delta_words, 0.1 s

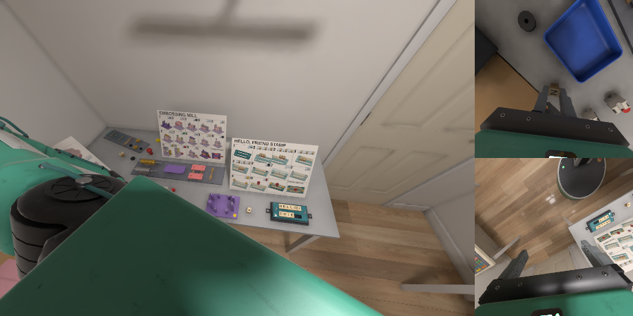R 530 330 38, 0 100 0, -88 0 48, 110. L -530 791 338, 0 100 0, 85 0 53, 23. Base. Head 29 52. Camera 824, 0 78 62, 100 0 0

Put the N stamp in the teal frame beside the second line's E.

R right 0 tipaway 0 L up 4 close 23 B500500500
